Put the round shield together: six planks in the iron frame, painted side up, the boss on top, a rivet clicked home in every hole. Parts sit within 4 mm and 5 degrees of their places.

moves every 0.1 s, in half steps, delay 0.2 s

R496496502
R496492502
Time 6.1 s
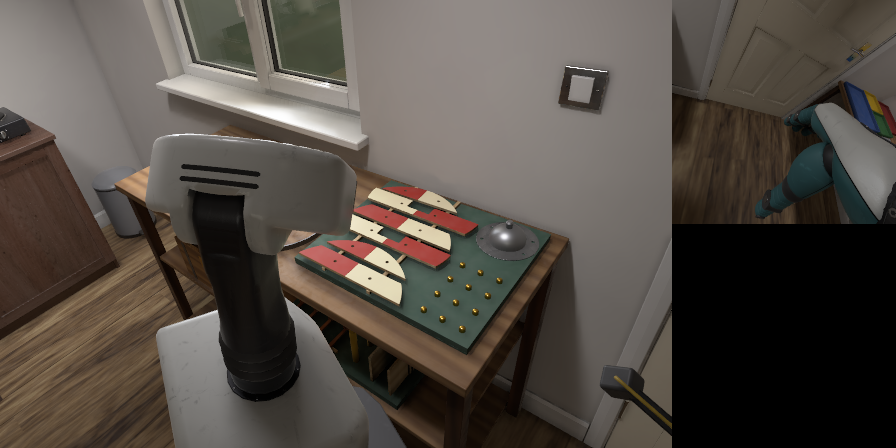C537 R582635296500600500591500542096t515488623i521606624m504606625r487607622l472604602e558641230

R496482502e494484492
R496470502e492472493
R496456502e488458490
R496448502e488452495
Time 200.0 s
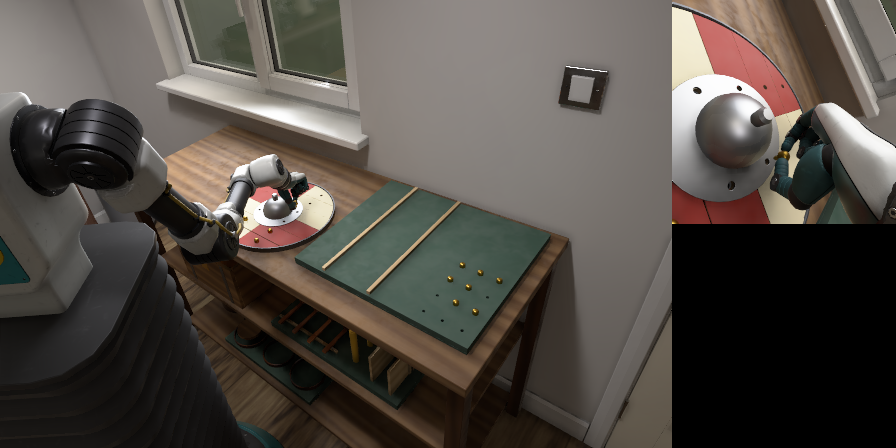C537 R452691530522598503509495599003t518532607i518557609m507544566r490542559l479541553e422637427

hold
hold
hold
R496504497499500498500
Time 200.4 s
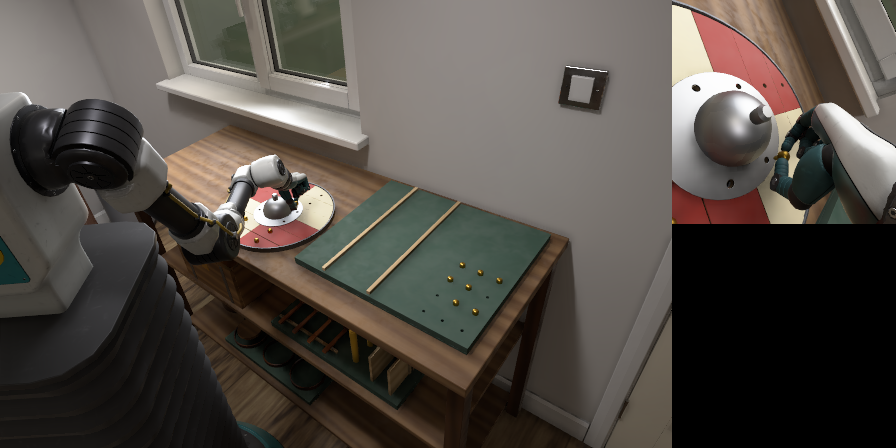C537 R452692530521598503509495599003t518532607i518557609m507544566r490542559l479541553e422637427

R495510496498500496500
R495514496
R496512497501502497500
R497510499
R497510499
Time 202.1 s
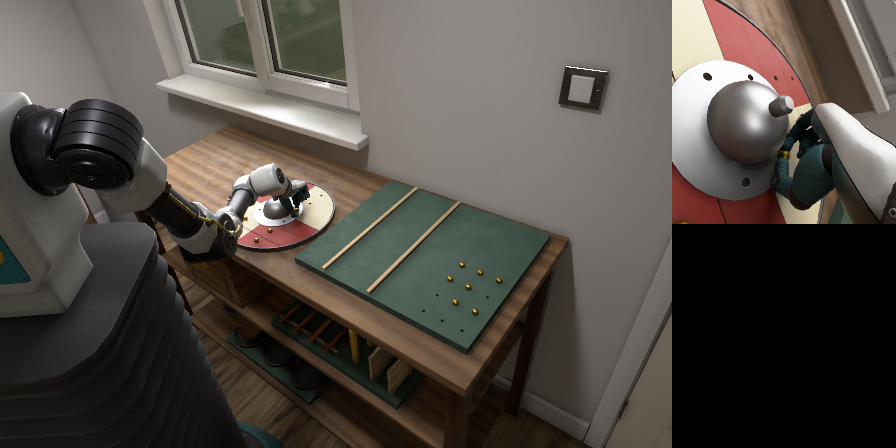C537 R452698529523597502510495599003t517533607i518557609m507544564r490543557l478542552e421637428

Rt499505497
R498496496
hold
hold
hold
R499496498
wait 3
R499494498t500503498i501494496
Rt500501499i500498499
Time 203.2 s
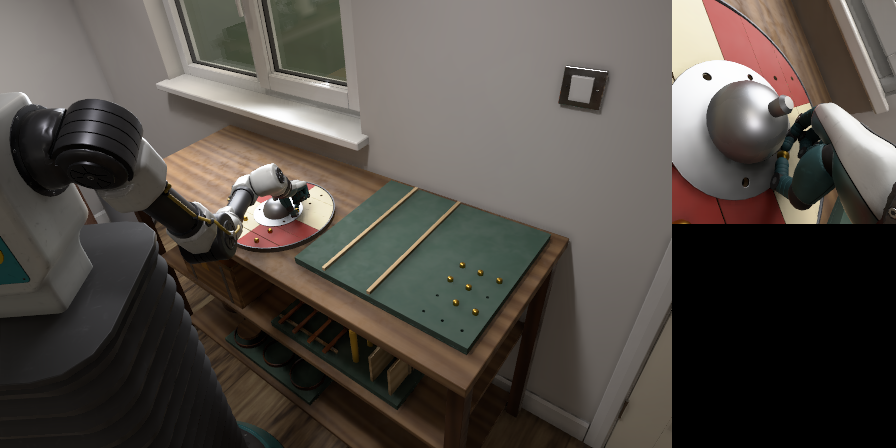C537 R452698529524597503510495599003t518533607i519557609m507545563r490543556l478542551e421637428

R499490498t500499500i500501500
R499484498t500496500i500504500
R499472498t500494500i500506500m500500501
R500466496i499507499m500499505r500500503l500500503
R510470485500504500500t499500500i499504499m500499506r500498506l501498505
R522480470500510500500m500500506r500499504l500499503
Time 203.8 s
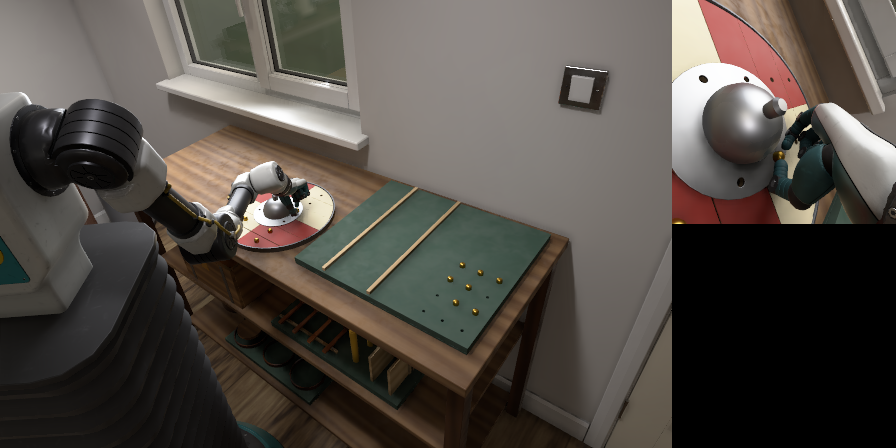C537 R452696529524597503510495599009t518529607i519561609m507545563r490543556l478542551e421637427

R540486452500518500500m500500506r500498505l501498503
R555488437500524500500m500499505l501498503
R568490423500528500500r500499503
R575494415500532500500r500500502l500500502
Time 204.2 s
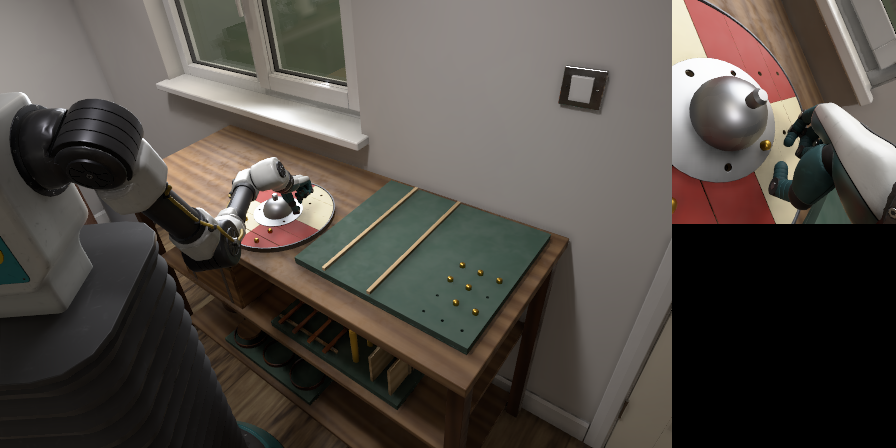C537 R456692524524597501516495599011t517529607i518565608m507544571r490541562l478540556e424639422

R578496413500532500500
R580496412500534500500r500500501
R577496411500534500500
R577498411500534500500
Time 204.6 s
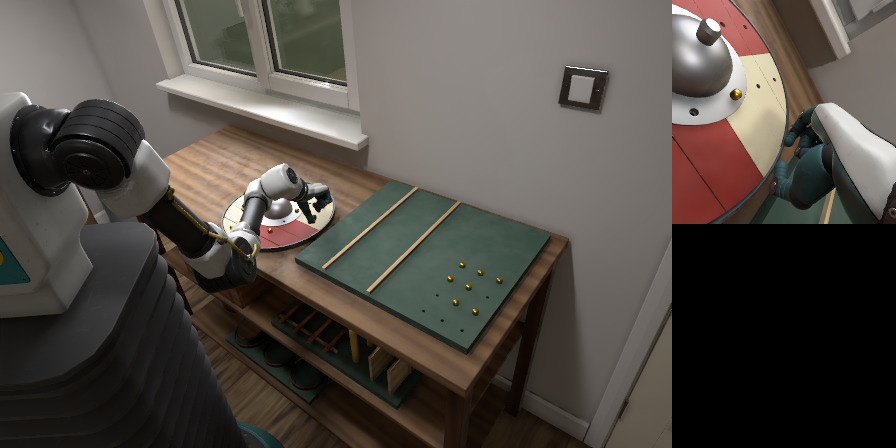C537 R470691509523597497535495593010t517529607i518565608m507543574r490540565l479539559e433641410

R578498413498534501500
R580496412498534501500
R578496413500534500500
R578498413500534500500
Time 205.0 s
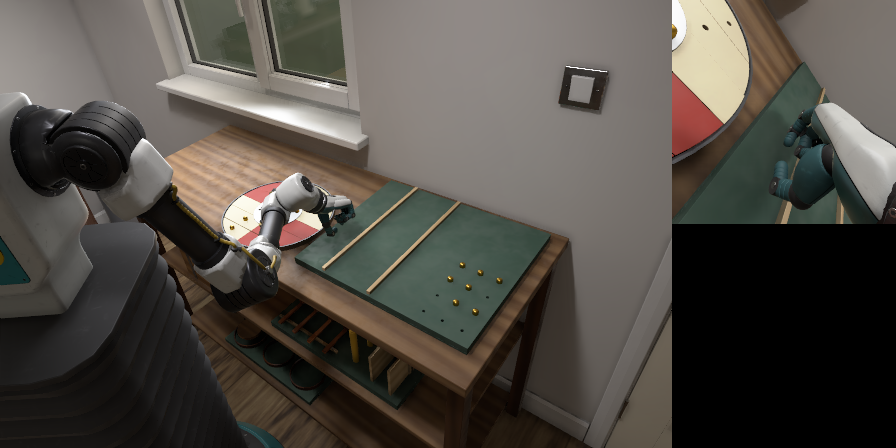C537 R486691492521597492555495583010t517529607i518565608m507543574r490540566l479539559e445639397

R578498413500534500500
R578496413500532500500
R580496412499532498500
R580496412500534500500
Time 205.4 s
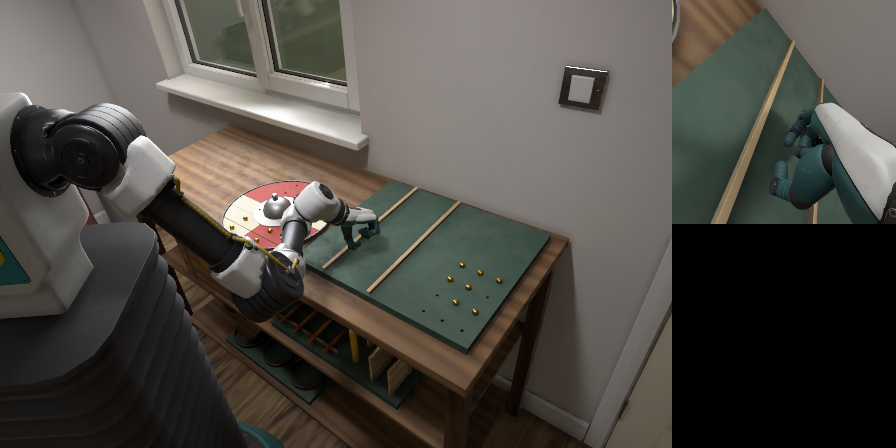C537 R501691475518598488573495569010t517529607i518565608m507543574r490540566l479539559e458632385

R578496413500534500500
R578496413500534500500
R578496413500534500500
R580496412498534501500
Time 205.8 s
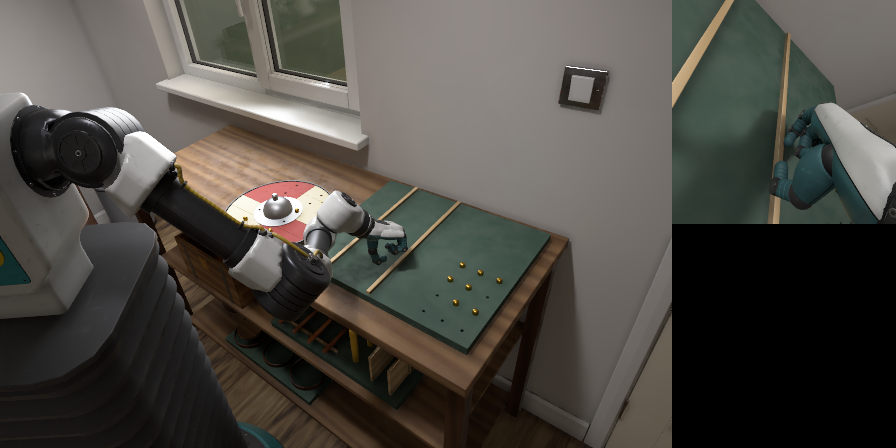C537 R517691458515598485586495551010t517529607i518565608m507543574r490540566l479539559e471621377

R580496412497534499500
R577496416499532498500
R574496418500532500500
R565496427500528500500
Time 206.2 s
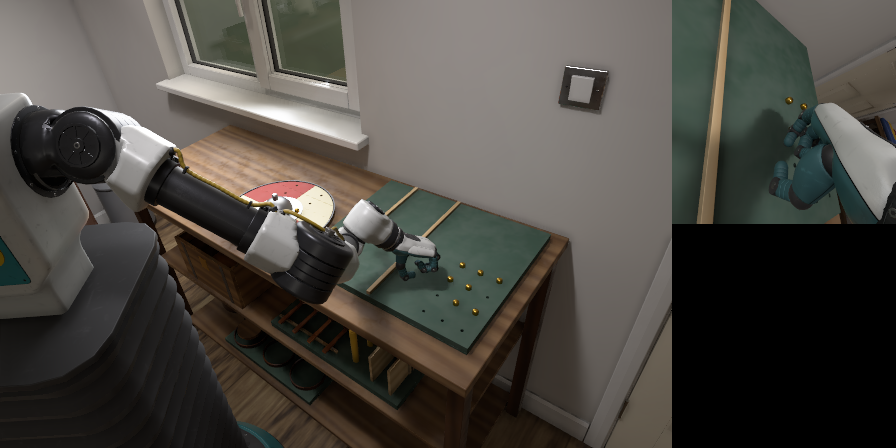C537 R533691441511598481595495531010t517529607i518565608m507543574r490540566l479539559e480608373

R551494443500522500500
R536494458499516498500
R520494478
hold
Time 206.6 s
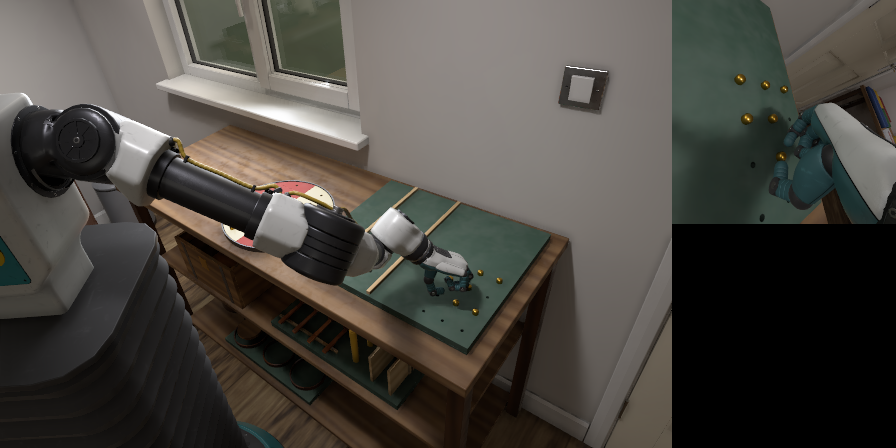C537 R546691426507598480599495512010t517529607i518565608m507543574r490540566l479539559e485600372

hold
R496496500
hold
R498502501500502500500
R498512501
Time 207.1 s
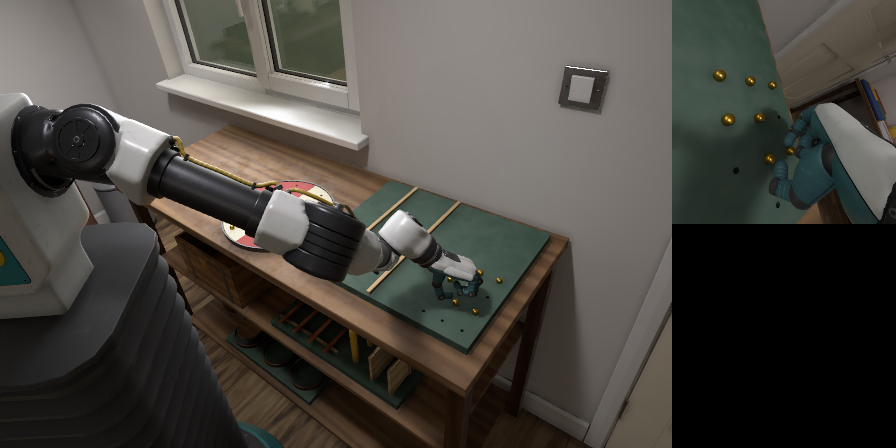C537 R549691423507598480599495509010t517529607i518565608m507543574r490540566l479539559e485599372

R496520502
R496522502
R496520502
R496514502
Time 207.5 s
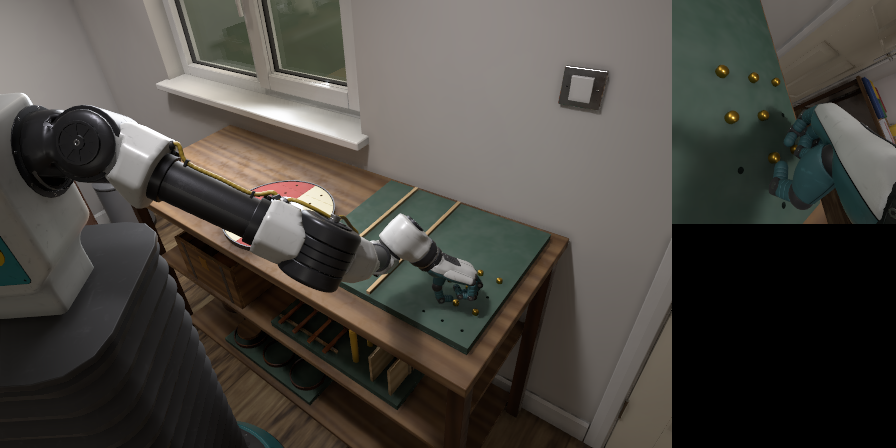C537 R548694423506598480600495508010t517529607i518565608m507543574r490540566l479539559e483603373

R496508502
hold
Rt501500500
hold
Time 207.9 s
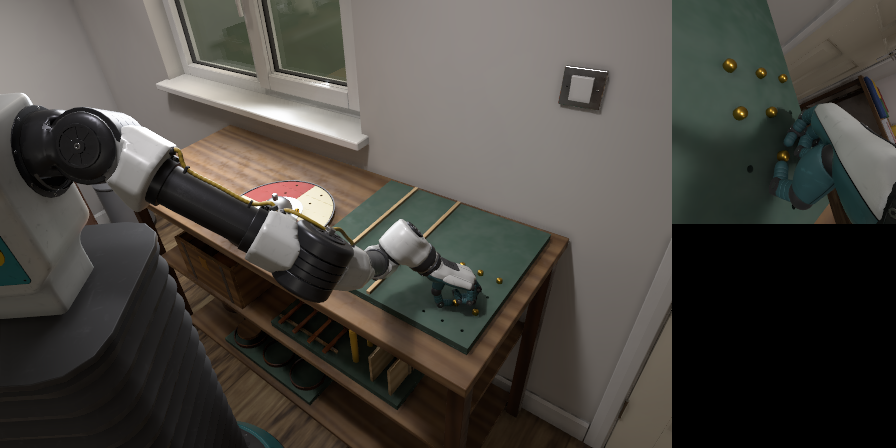C537 R548697424507598480600495508010t516529606i518565608m507543574r490540566l479539559e479609374

Rt501505500i500495500
hold
Ri500495500
Rt500498500i500495500
Rt500497500i501495500
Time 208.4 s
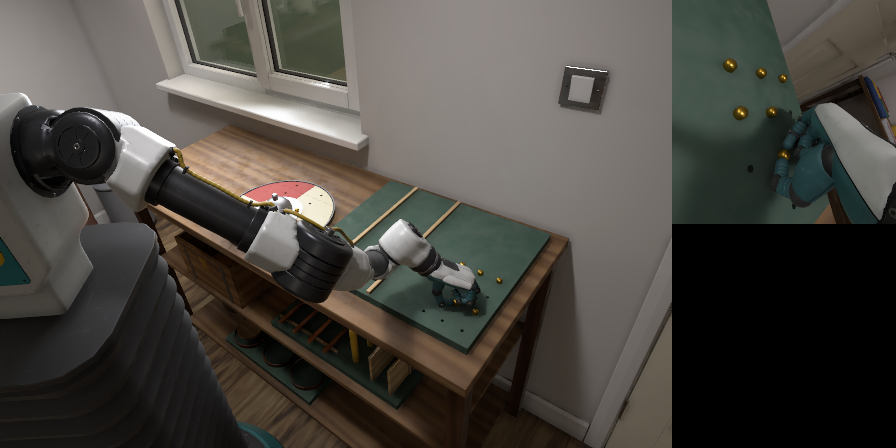C537 R548697424507598480600495508004t517533606i518561608m507543574r490540566l479539559e479609374

Rt500499499i500499499
Rt501504498i501498498m500500499r500500499l500501499
R496496500t501507497i501496497m500500497r500500497l501500497
R497488499t501504499i501497499l501501497
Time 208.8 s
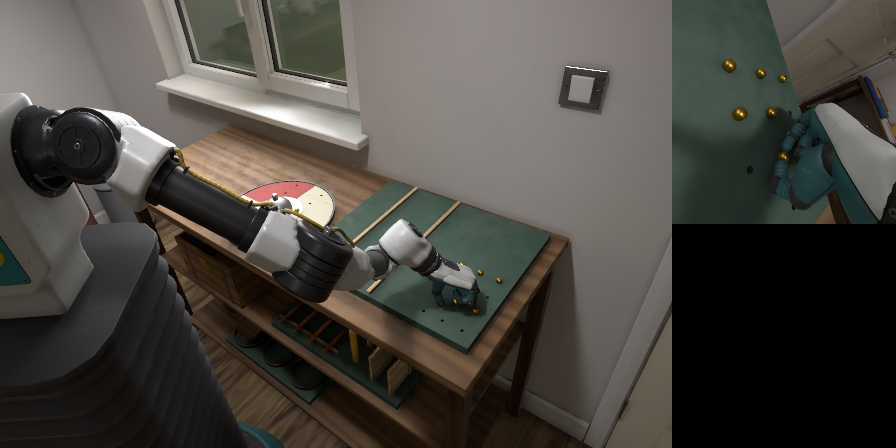C537 R549697424507598480600495508005t517531606i518558608m507543574r490540566l478539559e479609374

R498480501t500501500i500499500m500500497r500500497
R498472501m500500497r500500497l500500498
R496464505m500500497l500500498
R485448515500504500500t500502499i500496499m500500497r500501498
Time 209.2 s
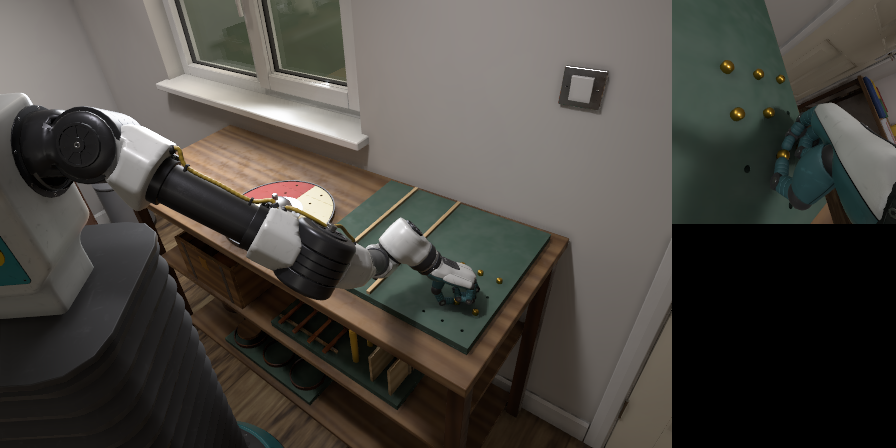C537 R548695424507598480600495508003t518533606i519558608m507543570r490540562l479540556e480607373

R469438528500510500500
R448438546498516501500t500503499m500501498r500501498l500501499
R432448559498518501500i501495498
R419462573500520500500t500504498i501495497m500501498r500501498l500501498
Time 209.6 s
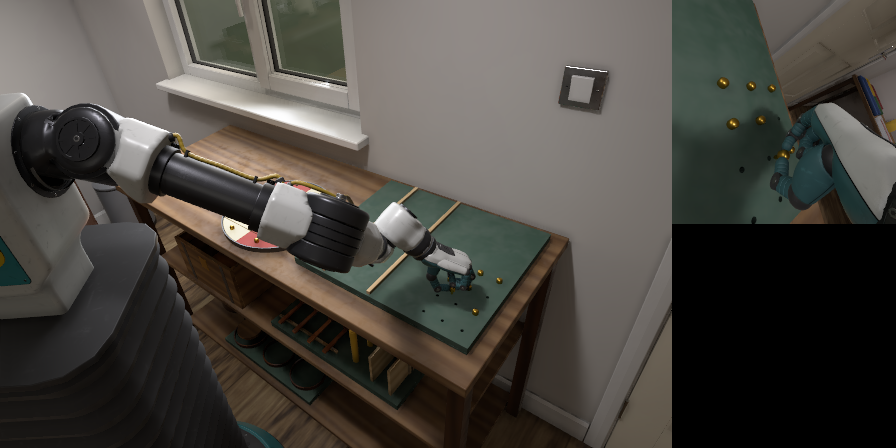C537 R545686427506598480600494504002t518533606i518558608m507544567r490541560l479540554e486596373

R410474582500518500500t500505498i501494497m500500498r500501498
R405488585499514503500t500506497m500500498l500501498
R402494588498508501500i501493496r500501498
R402498588t501507497
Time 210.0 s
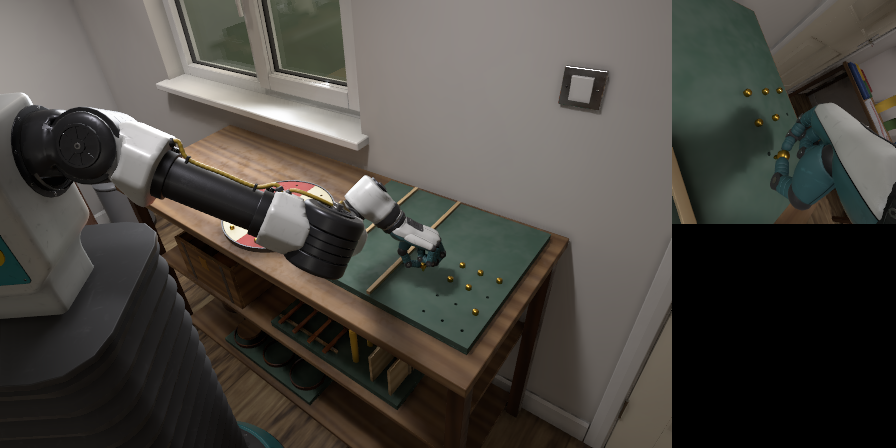C537 R532680438504598479600494493003t518533606i518558608m507545564r490542558l478541552e484602377

R400498589500498500500
R401498587500494500500
R403498586500488500500
R405498585500482500500
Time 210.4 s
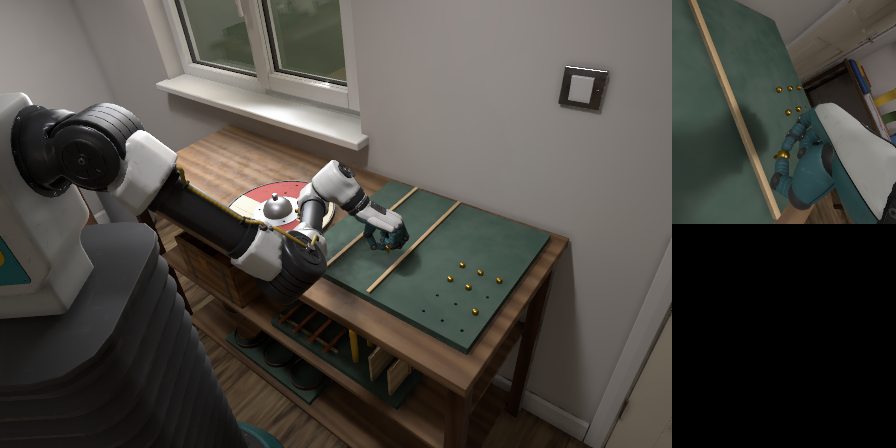C537 R511680457503598479599495490003t518534606i518558608m507545563r490543556l478542551e467626389

R405498585500476500500
R404500583500472500500
R404498583500468500500
R407498581500462500500
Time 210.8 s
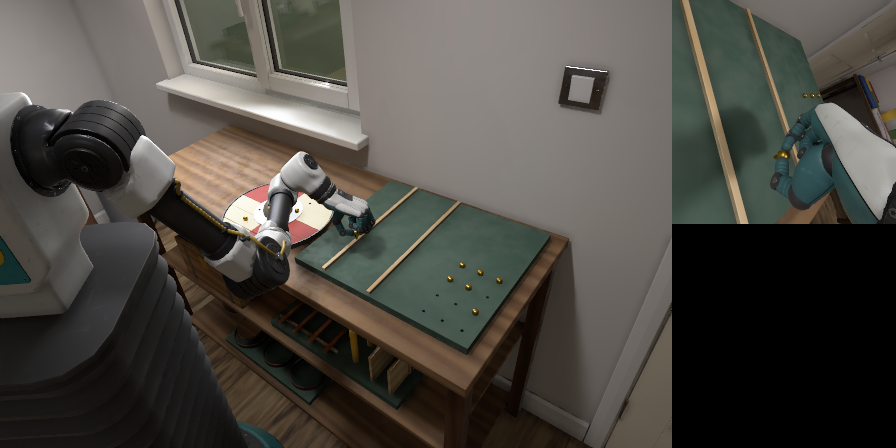C537 R493680473506598479600495503003t518534606i518558608m507545563r490543556l478542551e449637403

R411496579502458499500
R416498572502456499500
R420498567501458502500
R426498560501458502500
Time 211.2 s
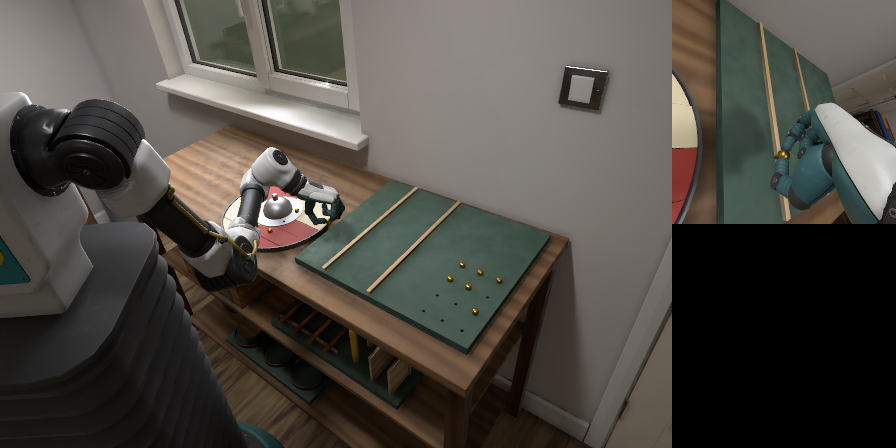C537 R476680489511598481596495528003t518534606i518558608m507545563r490543556l478542551e432641412

R431496557503456501500
R437498552502456499500
R439496551502456499500
R440498550500458500500
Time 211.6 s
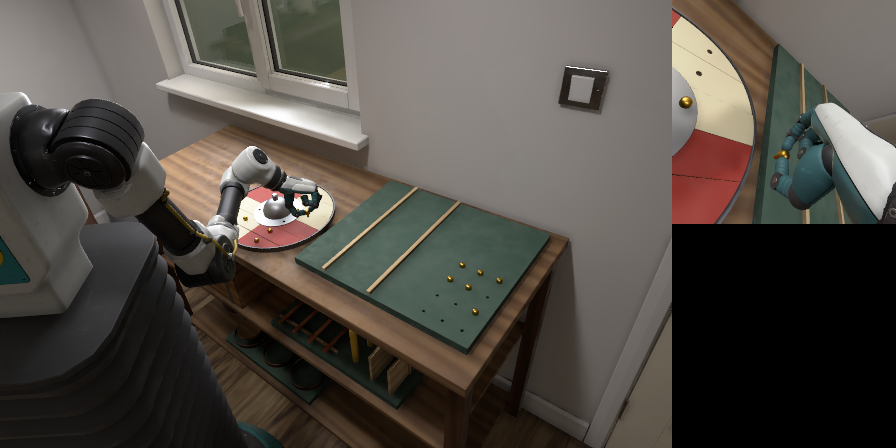C537 R464680500515598484586495551003t518534606i518558608m507545563r490543556l478542551e421642416

R443496546501458502500
R447498544501456502500
R447498542501456502500
R449496541502456499500
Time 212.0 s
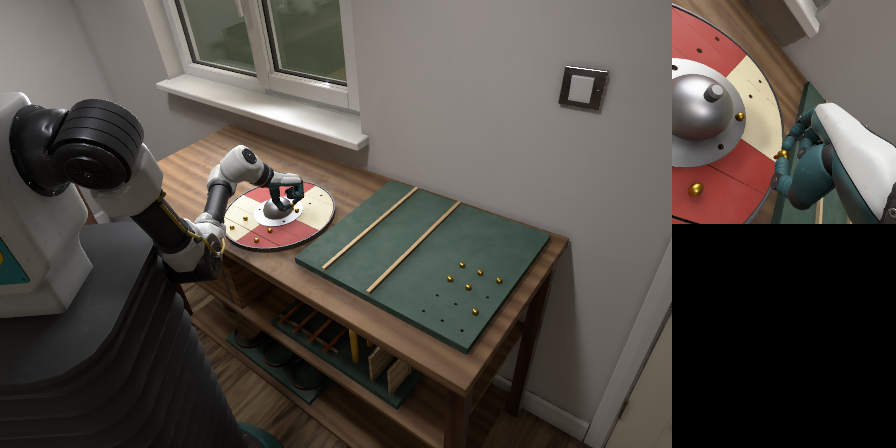C537 R451680511519598490565495575003t518534606i518558608m507545563r490543556l478542551e415642418

R451496540502458499500
R453496539501458502500
R454498536501458502500
R455496535500456500500
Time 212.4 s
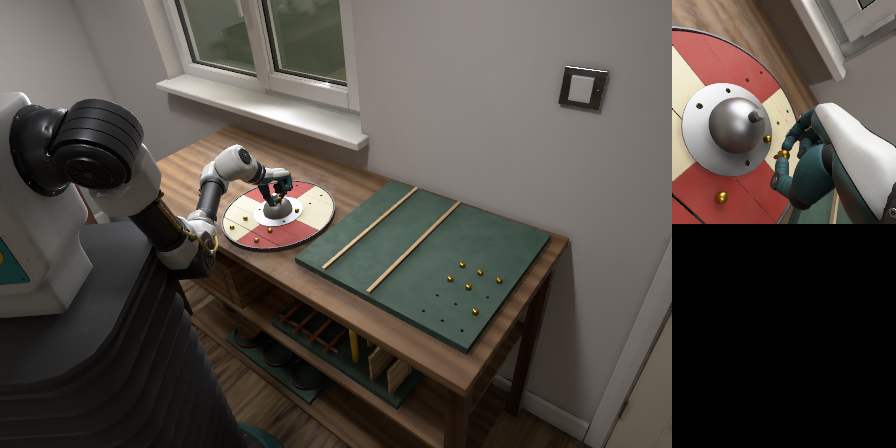C537 R442680519522598496541495591003t518534606i518558608m507545563r490543556l478542551e411641420

R457496534502456499500
R457496534501456502500
R459498533501456502500
R461504532501458502500
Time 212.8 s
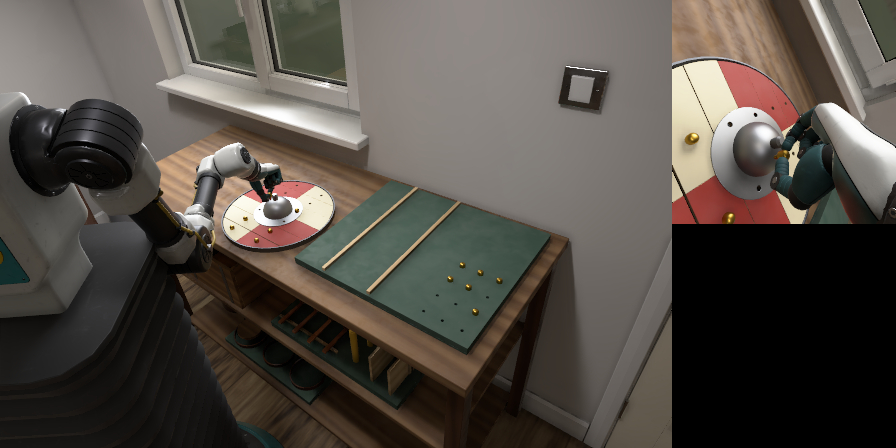C537 R434680527522598502513495599003t518534606i518558608m507545563r490543556l478542551e409640423

R462514531500458500500
R465526528500460500500
R468532524503464501500
R475540518501472502500
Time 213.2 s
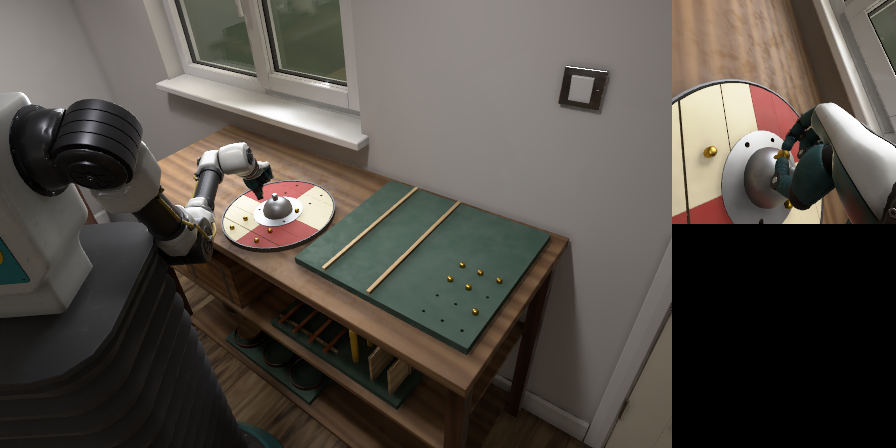C537 R426682534520598507485496599003t518534606i518558608m507545563r490543556l478542551e409638428

R482542512500480500500
R489528506500488500500
hold
hold
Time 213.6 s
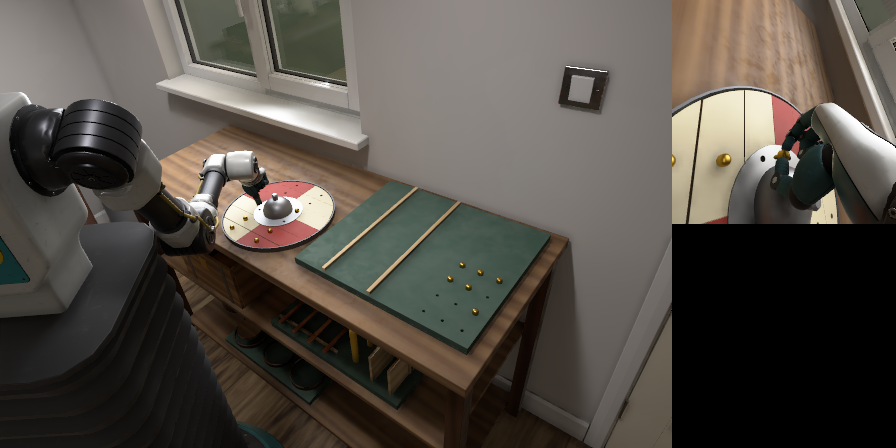C537 R422691537518598511468496594003t518534606i518558608m507545563r490543556l478542551e410635432

hold
R498504496503500496500
R497512495504500495500
R497516495
R498514496
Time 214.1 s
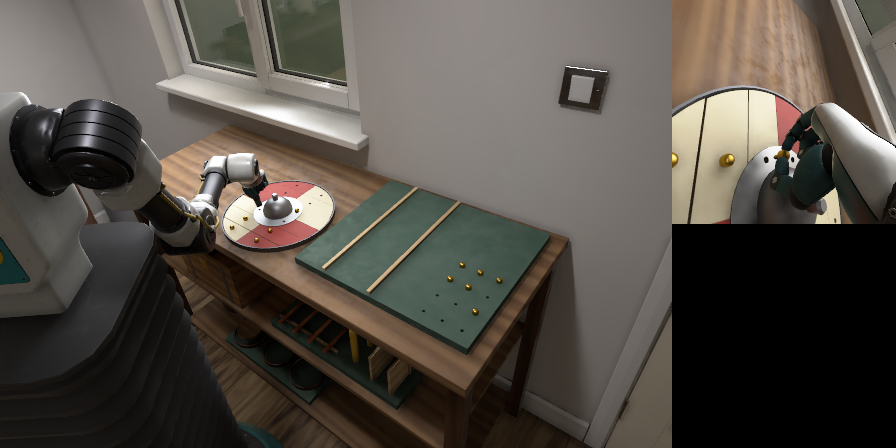C537 R422691537518598512466495594003t518534606i518558608m507545563r490543556l478542551e410635432

R499510498
R499510498
R499510498
R498512496
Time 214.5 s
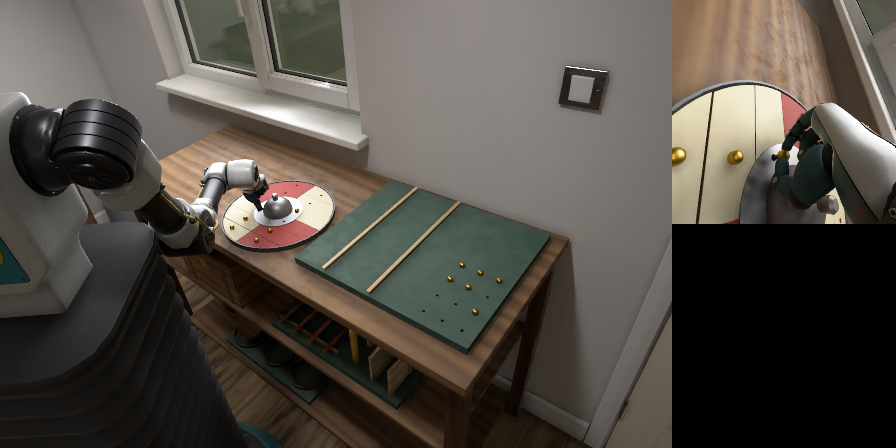C537 R422695537520597513466494594003t518534606i518558608m507545563r490543556l478542551e410635432

R498514496
R497514499
hold
hold
